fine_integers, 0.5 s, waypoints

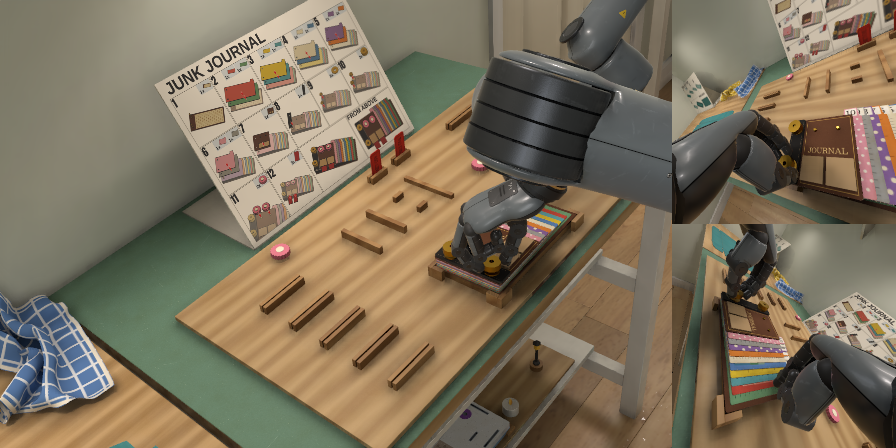R 462 -68 847, 13 10 -99, 78 61 16, 0, tips 23 42 81, 24 49 125, 6 43 75, -13 40 67. L 445 120 874, 0 1 -100, -89 -46 -1, 19, tips 18 -28 124, 25 -62 124, 6 -65 125, -14 -43 56. Base. Camera 117 865 1581, 49 -63 -61, -84 -52 -14
46167,-6769,84684,13446,27507,2182,0,2333,4211,8119,2368,4945,12452,560,4348,7507,-1308,3995,6681,44478,11974,87430,-26803,16216,32,1858,1840,-2838,12353,2492,-6242,12418,560,-6450,12465,-1359,-4312,5623,0,0,0

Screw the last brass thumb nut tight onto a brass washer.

46213,-6729,84641,13631,27403,2163,0,2373,4406,8031,2368,4946,12354,560,4347,7496,-1271,3998,6759,44203,12040,87430,-20883,23439,-36,436,1845,-4835,11755,2397,-5464,12172,560,-5468,12109,-1338,-4263,5657,-3,0,13
